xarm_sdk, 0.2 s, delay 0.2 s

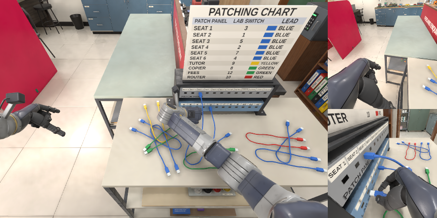R 648 -140 897, 65 -6 -75, -7 -100 2, 2, tips 15 34 125, 18 57 126, 7 45 62, -10 43 56, -22 42 51. L 457 369 1060, 28 -45 -85, -85 -53 0, 72, tips 15 12 123, 15 -106 124, 6 -44 74, -10 -40 66, -21 -39 60. Base. Head 0 47. Camera 113 2 1495, 68 0 -73, 0 -100 0
right.set_servo_cartesian([648.2, -139.5, 896.7, 178.4, -41.0, -2.9])
right.set_gripper_position(20)
right.move_thumb(15.2, 33.9, 124.5)
right.move_index(17.6, 57.4, 125.9)
right.move_middle(6.6, 44.9, 62.0)
right.move_ring(-10.0, 43.1, 55.7)
right.move_little(-22.0, 42.3, 50.7)
left.set_servo_cartesian([456.6, 368.9, 1060.5, -180.0, -32.1, -58.0])
left.set_gripper_position(636)
left.move_thumb(15.1, 12.3, 123.0)
left.move_index(15.4, -105.5, 123.8)
left.move_middle(6.1, -43.6, 74.1)
left.move_ring(-10.1, -40.2, 66.5)
left.move_little(-21.3, -39.2, 60.0)
base.move(0.0, 0.0, 0.0)
head.move(0.0, 47.0)

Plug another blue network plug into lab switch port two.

right.set_servo_cartesian([652.4, -140.3, 898.1, 180.4, -39.7, -5.4])
right.set_gripper_position(0)
right.move_thumb(16.6, 48.6, 120.0)
right.move_index(18.9, 43.0, 120.6)
right.move_middle(6.6, 45.0, 62.0)
right.move_ring(-10.1, 43.2, 55.6)
right.move_little(-21.6, 42.4, 50.8)
left.set_servo_cartesian([456.5, 368.8, 1060.5, -179.9, -32.0, -58.0])
left.move_thumb(15.0, 12.0, 123.1)
left.move_index(15.4, -105.6, 123.9)
left.move_middle(6.1, -43.6, 74.0)
left.move_ring(-10.2, -40.2, 66.7)
left.move_little(-21.1, -39.2, 60.1)
head.move(-0.2, 46.9)
